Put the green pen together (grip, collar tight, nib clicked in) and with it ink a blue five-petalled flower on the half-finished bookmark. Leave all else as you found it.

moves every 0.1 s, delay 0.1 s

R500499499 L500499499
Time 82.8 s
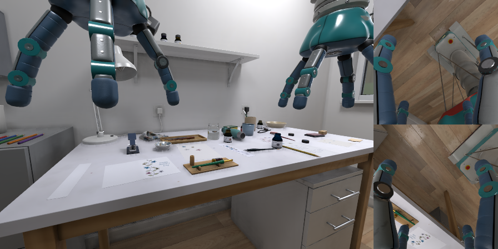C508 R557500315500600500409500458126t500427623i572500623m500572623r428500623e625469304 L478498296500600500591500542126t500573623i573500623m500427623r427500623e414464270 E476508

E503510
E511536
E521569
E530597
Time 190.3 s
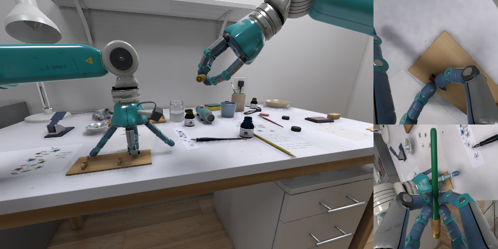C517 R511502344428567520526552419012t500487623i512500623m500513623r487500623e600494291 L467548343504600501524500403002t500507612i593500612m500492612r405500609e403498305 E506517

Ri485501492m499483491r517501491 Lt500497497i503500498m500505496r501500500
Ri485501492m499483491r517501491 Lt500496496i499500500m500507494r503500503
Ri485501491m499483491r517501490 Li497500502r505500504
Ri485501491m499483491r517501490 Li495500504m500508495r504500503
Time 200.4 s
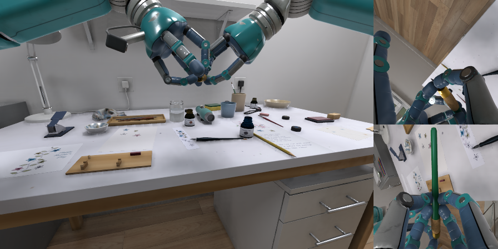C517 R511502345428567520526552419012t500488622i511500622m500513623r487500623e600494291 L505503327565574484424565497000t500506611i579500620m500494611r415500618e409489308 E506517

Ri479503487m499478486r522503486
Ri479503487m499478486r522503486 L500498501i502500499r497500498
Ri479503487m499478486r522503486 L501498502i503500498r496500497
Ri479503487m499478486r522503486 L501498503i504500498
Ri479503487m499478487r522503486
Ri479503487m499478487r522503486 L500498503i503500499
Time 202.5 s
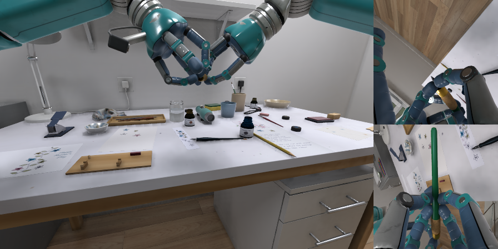C517 R512502345428567520526552419011t500488622i511500623m500513623r488500623e600494291 L505503328565574484424565497000t500507611i584500617m500494612r411500614e409488309 E506517

Ri479503486m499478486r522503486
Ri479503486m499478486r522503486
Ri479503486m499478486r522503486
Ri479503486m499478486r522503486
Ri479503486m499478486r522503486
Ri479503486m499478486r522503486
Ri479503486m499478486r522503486 L501498502
Ri479503486m499478486r522503486 L502498503
Ri479503486m499478486r522503486
Ri479503486m499478486r522503486
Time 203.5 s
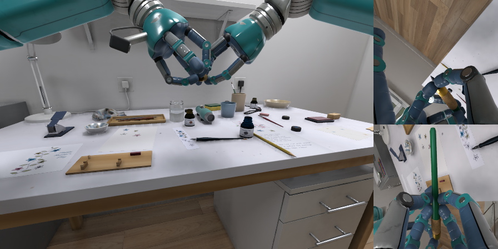C517 R512502345428567520526552419012t500488622i511500622m500513623r488500622e600494291 L506503328565574484424565497000t500507612i584500617m500494612r411500614e409488309 E506517

Ri479503486r522503486
Ri479503486r522503486
Ri479503486r522503486
Ri479503486r522503486
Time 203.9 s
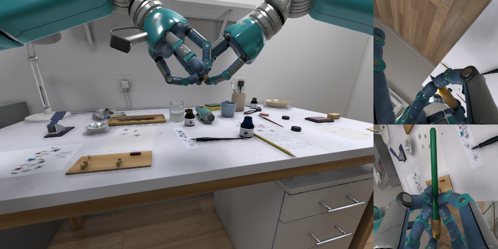C517 R512502345428567520526552419012t500488622i511500622m500513623r488500622e600494291 L506503328565574484424565497000t500507611i584500617m500494612r411500614e410488309 E506517

Ri479503486r522503486
Ri479503486r522503486
Ri479503486r522503486
Ri479503486r522503486 L500498500
Ri479503486r522503486 L499498499
Ri479503486r522503486 L499499498
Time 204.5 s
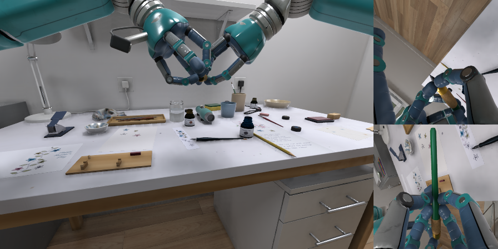C517 R512502345428567520526552419012t500488622i511500622m500513623r488500623e600494291 L506503328565574485424565497000t500507611i584500617m500494612r411500614e410488309 E506517

Ri479503486r522503486 L499499498
Ri479503486r522503486
Ri479503486r522503486
Ri479503486r522503486
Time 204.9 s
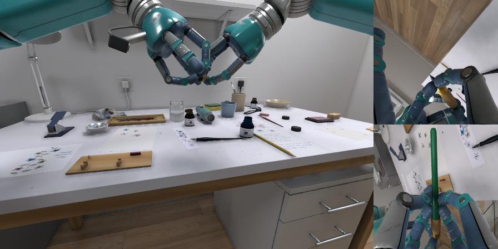C517 R511502345428567520526552419012t500488622i511500622m500513623r487500623e600494291 L505503328565574485424565497000t500507611i584500617m500494612r411500614e409488309 E506517

Ri479503486r522503486
Ri479503486r522503486
Ri479503486r522503486
Ri479503486r522503486
Ri479503486r522503486
Ri479503486r522503486
Ri479503486r522503486 L500499498
Ri479503486r522503486 L500499497
Ri479503486r522503486
Ri479503486r522503486
Ri479503486r522503486 L500499498t500495496m500505496
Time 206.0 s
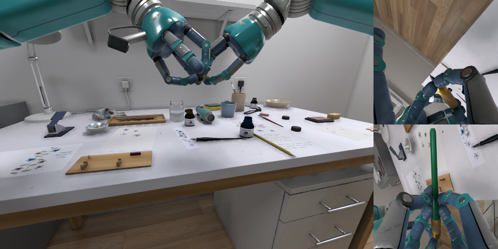C517 R511502344428567519527552419012t500488622i511500622m500513623r487500623e600494291 L505503327565574485424565497000t500507611i584500617m500493611r411500614e409488308 E506517

Ri479503486r522503486
Ri479503486r522503486
Ri479503486r522503486
Ri479503486r522503486
Ri479503486r522503486
Ri479503486m500477486r522503486 Lt500496498m500504498
Ri479503486r522503486 Lt500499499m500502499
Ri479503486r522503486 Lt500501500m500499500
Ri479503486r522503486 Lt500503500m500498500
Ri479503486r522503487 Lt500504500m500496500
Ri479503486r522503487 L500498499t500505500m500495500
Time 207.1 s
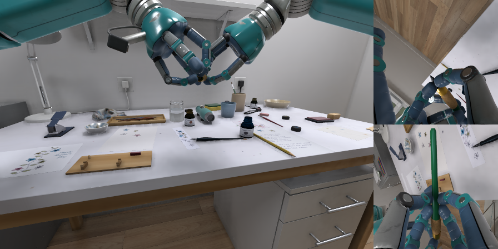C517 R511502344428567520527552419012t500488622i511500622m500513623r487500623e600494291 L505503327565574485424565497002t500507611i584500617m500492611r411500614e409488308 E506517

Ri479503486r522503486 Lt500508500i506500496m500492500r497500497
Ri479503486r522503486 Li509500494m500493500r495500496
Ri479503486r522503486 Li510500493r496500497
Ri479503486r522503486
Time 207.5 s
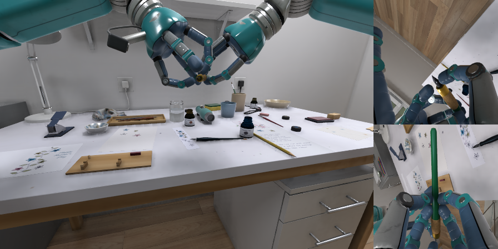C517 R511502345428567520526552419011t500488622i511500622m500513623r487500623e600494291 L505503327565574485424565497016t500515611i588500614m500486611r410500614e409488308 E506517

Ri479503486r522503486 Li504500497r497500497
Ri479503486r522503486 Li503500498r497500497
Ri479503486r522503486 Lr497500497
Ri479503486r522503486 Lr498500498
Ri479503486r522503486
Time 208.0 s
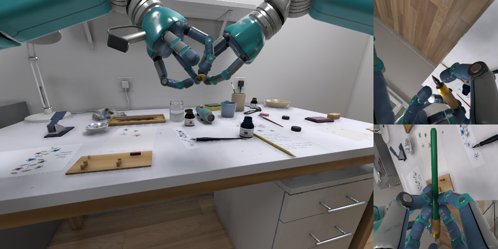C517 R511502344428567520526552419011t500488622i511500622m500513623r487500623e600494291 L505503327565574485424565497020t500517611i596500609m500483611r408500612e409488308 E506517

Ri479503486r522503486 L499498499t500504500m500496500
Ri479503486r522503486 L493495501t500512500m500488500r496500496
Ri479503486r522503486 L486490503t500514501m500486501
Ri479503486r522503486 L475487506
Ri479503486r522503486 L466486507
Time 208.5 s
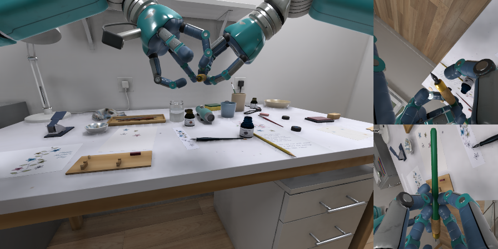C517 R511502344428567520526552419011t500488622i511500622m500513623r487500623e600494291 L502501328565574485424565497038t500526612i595500609m500475612r408500612e407488308 E506517

Ri479503486r522503486 L460487507m500497500
Ri479503486r522503486 L458490506e474500488
Ri479503486r522503486 L460491505
Ri479503487r522504486 L464493504
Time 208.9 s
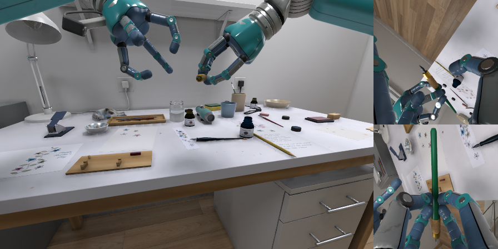C517 R511502344428567520526552419011t500488622i511500622m500513623r487500623e600494291 L486496331565574485425566497049t500532612i595500609m500469612r408500612e396486304 E506517

Ri479504487r522504486 L470493504
Ri479504487r522504486 L475494503
Ri479504486r522504486 L481496502
Ri479504486r522504486 L485497501
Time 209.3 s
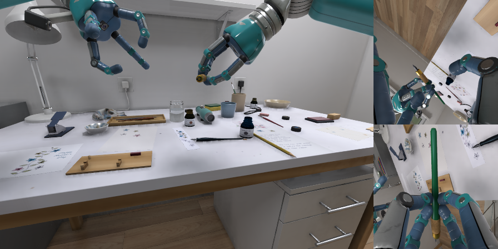C517 R511502345428567520526552419011t500488622i511500622m500513623r487500623e600494291 L473494333565574485425566497050t500532612i595500609m500468612r408500612e388485299 E506517

Ri479504487r522504486 L492497500
Ri479504487r522504486
Ri479504487r522504486
Ri479504487r522504486
Ri479504487r522504486 Lr497500497
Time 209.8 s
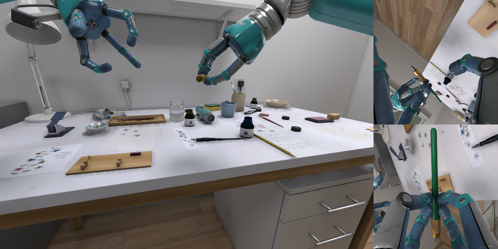C517 R511502344428567520526552419011t500488622i511500622m500513623r487500623e600494291 L469493333565574485424565497050t500532612i595500609m500468612r408500612e386485298 E506517

Ri479504487r522504486 Lt500505504i498500502m500495504r499500500
Ri479504487r522504486 Lt500516510i490500507m500482511r507500505
Ri479504487r522504486 Lt500530512i482500512m500472512r514500509
Ri479504487r522504486 Lt500534507i480500512m500468508r518500510
Ri479504487r522504486 Lm500475501
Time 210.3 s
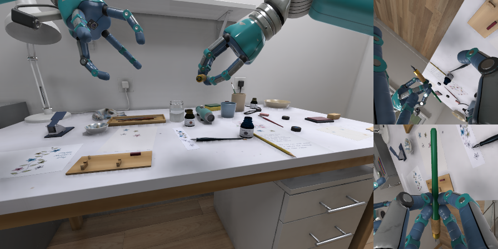C517 R511502344428567520526552419011t500488622i511500622m500513623r487500623e600494291 L469493333565574485424565497092t500553624i584500618m500447624r416500618e386485298 E506517

Ri479504487r522504486 Lt500514498m500485498
Ri479504487r522504486
Ri479504487r522504486
R502498498501499501500i479504487r522504486 L501499498t500496500i495500500m500504500r505500500
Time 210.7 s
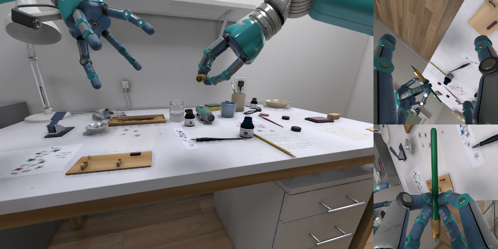C517 R511502344428567520526552419011t500488622i511500622m500513623r487500623e600494291 L469493333565574485424565497126t500573623i574500623m500428623r427500623e386485298 E506517

R510499492505497501500i479504487r522504486 L507504495499498500500t500487500i487500500m500512500r512500500
R520499486510495502500t500513493i479504487r522504486 L514510491498496502500m500512500r512500500
R529499480518492503500i479504487r522504486 L522515487497493503500t500490499i490500499m500511499r511500499
R532499477522489504500i479504487r522504486 L527518485496490504500t500494500i490500500m500511500r511500500
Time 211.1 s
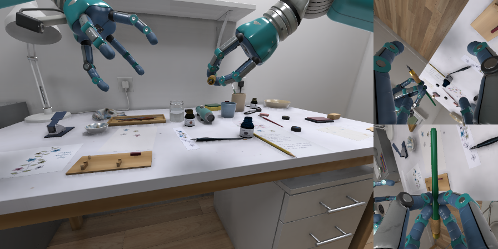C517 R517502341426563523529561427012t500488622i511500622m500513623r487500623e605496287 L473497331564575486423564492108t500561623i561500624m500439623r439500624e386486298 E506517

R525499482519491503500i479504487r522504486 L522516487496491504500t500495500i489500500m500511500r511500500
R515499489513494502500i479504487r522504486 L515510490497493502500t500495500i495500500m500506500r505500500
R509499492510496501500i479504487r522504486 L511507492497494502500t500494500i496500500m500505500r505500500
R509499492509497501500i479504487r522504486 L513507492498495503500i500500499m500501500r501500500e500480502
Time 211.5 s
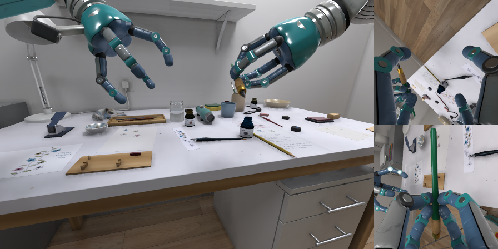C517 R527502335420553529534579448012t500488623i511500622m500513623r487500623e618503277 L481503327562577490422560479091t500554623i552500623m500449623r449500623e389487299 E506517

R510500492509497501500i479504487r522504486 L514507492498495503500t500495501i485500499m500516499r515500499e497451500
R510499492509496501500i479504487m499477486r522504486 L511508492497494502500t500501500i497500500m500501500r502500500e497437497
R510499492510496501500i479504487m499477486r522504486 L510508492497494502500t500495500i490500500m500509500r509500500e505436495
R510499493510497501500i479504487m499477486r522504486 L510509493497493502500t500499499i504500500m500494500r495500500e514439495
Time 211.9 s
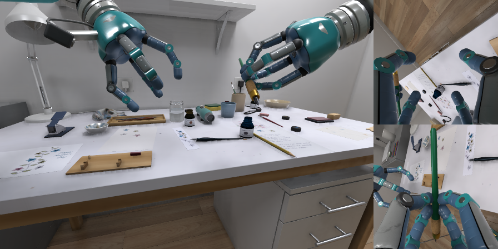C517 R531502331418548532535586462012t500488623i511500622m500512623r487500623e622506271 L487507324560579492422556470080t500551624i545500623m500457623r456500623e389470300 E506517

R510499493510497500500i479504487m499477486r522504486 L510509493497492502500i504500500m500495500e521444495
R510498492510497500500i479504487m499477486r522504486 L510509493497492503500e524451495
R510499492511497501500i479504487m499477486r522504486 L510509493497492503500e528459496
R510499492511497501500i479504487m499477486r522504486 L512509492497492503500e531465497
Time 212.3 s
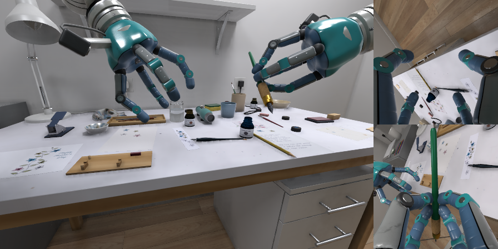C517 R535502329417542536536590477012t500488623i511500622m500512623r487500623e626509265 L492511321559581495425552460083t500549623i548500623m500452623r452500623e397446297 E506517

R515499489517496501500i479504487m499477486r522504486 L519514488495488504500e549460496
R523499484525495501500i479504487m499477486r522504486 L528522483494483505500e572455493
R530500479530496500500i479504487m499477486r522504486 L532525482494481506500e579464490
R530499478531497499500i479504487m499477486r522504486 L529523483495481506500e572480490
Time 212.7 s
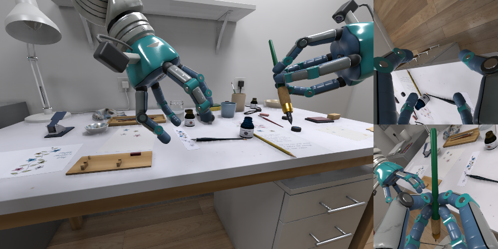C517 R544502323414529542535593507012t500488623i511500622m500512623r487500623e631515254 L503519316555584499432544441084t500549623i548500623m500452623r452500623e418429296 E506517

R527499480528497499500i479504487m499477486r522504486 L525521486496484504500
R526499481526498499500i479504487m499477486r522504486 L524518486497487502500
R525500482522500499500i479504487m499477486r522504486 L521516488498490502500
R523499483518500499500i479504487m499477486r522504486 L518512489498493501500
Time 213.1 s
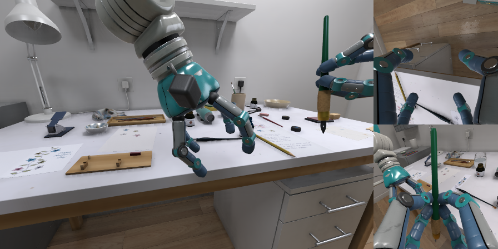C517 R556502315413513548536582544012t500488623i511500622m500512623r487500623e633525235 L513528310550587506445537425084t500549623i548500623m500452623r452500623e444424292 E506517

R519499486514500499500t500514492i479504487m499477486r522504486 L514509491499496501500
R515499490509500499500i479504487m499477486r522504486 L510507493499497501500
R509498493505500500500i479504487m499477486r522504486 L506504496
Ri479504487m499477486r522504486
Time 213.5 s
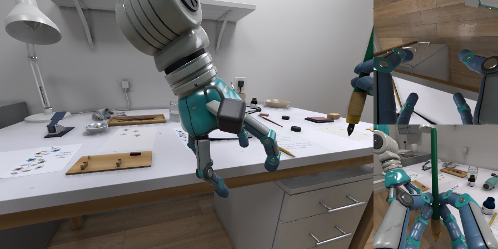C517 R564502310414505551538573557011t500488622i511500622m500512623r487500623e630531223 L519532307547588507449534421084t500549623i548500623m500452623r452500623e455425290 E506517

Ri479504487m499477486r522504486
Ri479504487m499477486r522504486
Ri479504487m499477486r522504486
Ri479504487m499477486r522504486 L500499499
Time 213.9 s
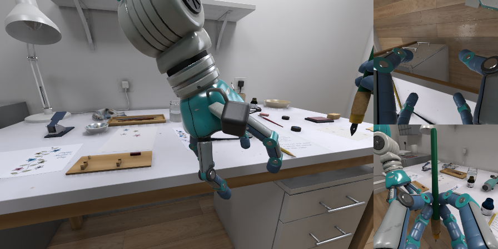C517 R564502310414504551538572558011t500488622i511500622m500512623r487500623e630532222 L519533307548588507449534421084t500549623i548500623m500452623r452500623e456426290 E506517

R500499500i479504487m499477486r522504486
R500500500i479504487m499477486r522504486
Ri479504487m499477486r522504486
Ri479504487m499477486r522504486
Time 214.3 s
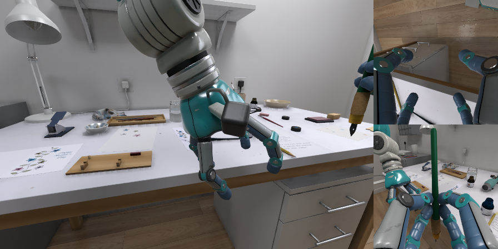C517 R564502310414504551538572558011t500488622i511500622m500512623r487500623e630532222 L519533307548588507449534421084t500549623i548500623m500452623r452500623e456426290 E506517

Ri479504487m499477486r522504486
Ri479504487m499477486r522504486
Ri479504487m499477486r522504486 B502500501
Ri479504487m499477486r522504486 B509500504
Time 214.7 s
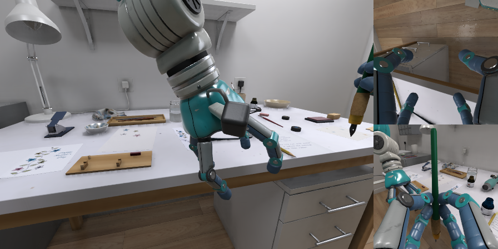C517 R564502310414504551538572558011t500488622i511500622m500512623r487500623e630532222 L519533307548588507449534421084t500549623i548500623m500452623r452500623e456426290 E506517

Ri479504487m499477486r522504486 B521500509
Ri479504487m499477486r522504486 B534501516
Ri479504487m499477486r522504486 B545501522
R499499502i479504487m499477486r522504486 B554501525
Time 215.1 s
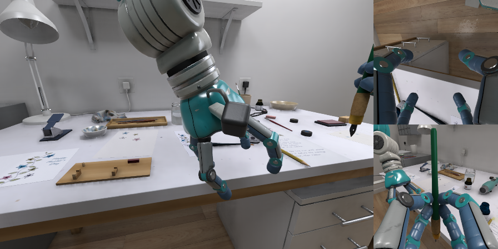C516 R562499309413504549537572558011t500488622i511500622m500512623r487500623e629529219 L517530305548588508450534420084t500549623i548500623m500452623r452500623e455423285 E506517

Ri479504487m499477486r522504486 B559502526
Ri479504487m499477486r522504486 B561503525
Ri479504487m499477486r522504486 L499499500 B561504522
Ri479504487m499477486r522504486 B556504516
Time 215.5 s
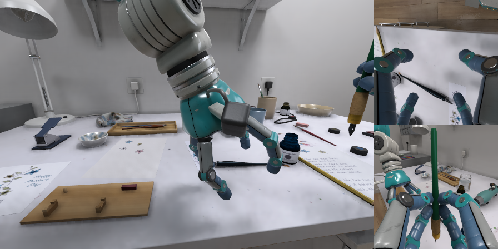C517 R563499310413504549537572558011t500488622i511500622m500512623r487500623e630529219 L518530306548588508450534420084t500549623i548500623m500452623r452500623e456423286 E506517

R500499499i479504487m499477486r522504486 B548504509
Ri479504487m499477486r522504486 B537505503
Ri479504487m499477486r522504486 B524505497
Ri479504487m499477486r522504486 B511506486
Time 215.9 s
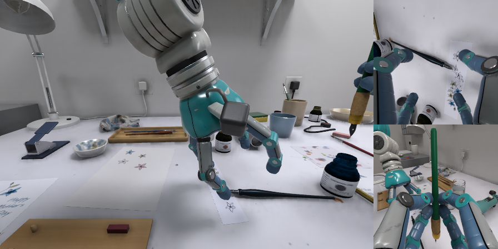C517 R567498311414505550537572558011t500488622i511500622m500512623r487500623e633528221 L522529307548588507449534421084t500549623i548500623m500452623r452500623e459422289 E506517

Ri479504487m499477486r522504486
Ri479504487m499477486r522504486 L501498498
Ri479504487m499477486r522504486
Ri479504487m499477486r522504486 L500499500
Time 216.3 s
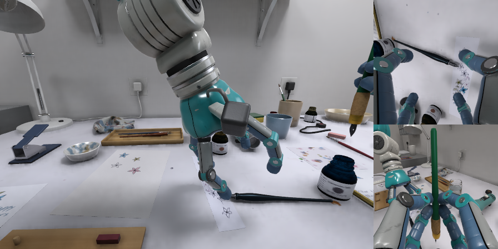C517 R562496302414504552538572557011t500488622i511500622m500512623r487500623e627527214 L517527300548588507448534422084t500549623i548500623m500452623r452500623e454420284 E506517

Ri479504487m499477486r522504486
Ri479504487m499477486r522504486
Ri479504487m499477486r522504486
Ri479504487m499477486r522504486
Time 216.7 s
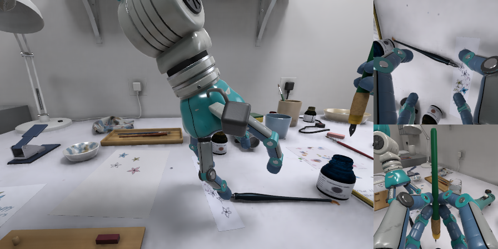C517 R562496302414504552538572557011t500488622i511500622m500512623r487500623e627527214 L517527300548588507448534422084t500549623i548500623m500452623r452500623e454420284 E506517

Ri479504487m499477486r522504486
R500500499i479504487m499477486r522504486 L500500500 B500500500
R500507500i479504487m499477486r523504486 L500505502
R501514501i479504487m499477486r523504486 L501511504
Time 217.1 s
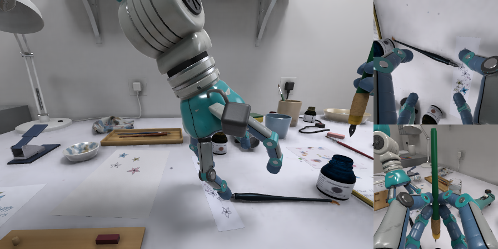C517 R562497302414504552538572557011t500488622i511500622m500512623r487500623e627527214 L517528300548588507448534422084t500549623i548500623m500452623r452500623e454420284 E506517

R501517500i479504487m499477486r523504486 L501513503
R501517500i479504487m499477486r522504486 L501513502
R500515500i479504487m499477486r522504486 L500511501
R500511499i479504487m499477486r522504486 L500508500
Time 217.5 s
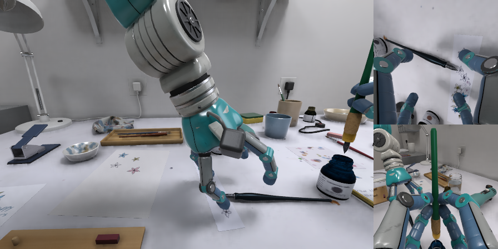C517 R562505303415504552538572557011t500488622i511500622m500512623r487500623e624530212 L518534302548588507448534422084t500549623i548500623m500452623r452500623e455425287 E506517

R500506499i479504487m499477486r523504486 L500504499
Ri479504487m499477486r523504486
Ri479504487m499477486r523504486
Ri479504487m499477486r522504486
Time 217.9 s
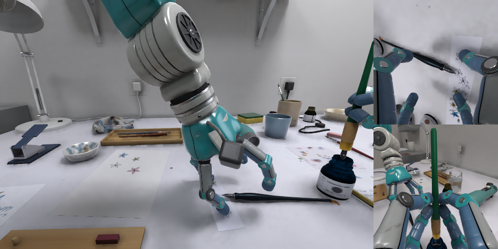C517 R562507303415504552538572557011t500488622i511500622m500512623r487500623e622532210 L518536302548588507448534422084t500549623i548500623m500452623r452500623e456427288 E506517

R500499499500500501500i479504487m499477486r522504486
R501502499i479504487m499477486r523504486
R501507499i479504487m499477486r523504486
R501509499i479504487m499477486r523504486
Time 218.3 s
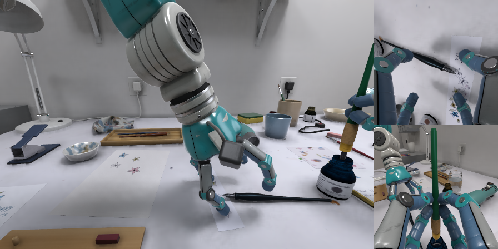C517 R563508303415504552538573557011t500488622i511500622m500512623r487500623e622532210 L518536302548588507448534422084t500549623i548500623m500452623r452500623e456427288 E506517

R500509499i479504487m499477486r523504486
R500509499i479504487m499477486r523504486
R500509499i479504487m499477486r523504486
R501509499i479504487m499477486r523504485
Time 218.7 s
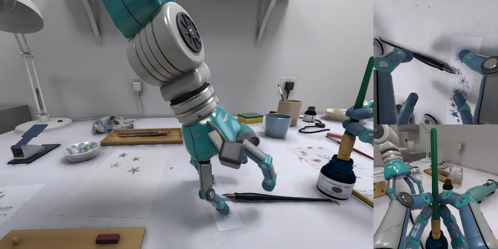C517 R563513303415504552538573557011t500488622i511500622m500512623r487500623e620534208 L518536302548588507448534422084t500549623i548500623m500452623r452500623e456427288 E506517

R500509499i479504487m499477486r523504485
R500509499i479504487m499477486r523504485
R500508499i479504487m499477486r523504486
Ri479504487m499477486r523504486
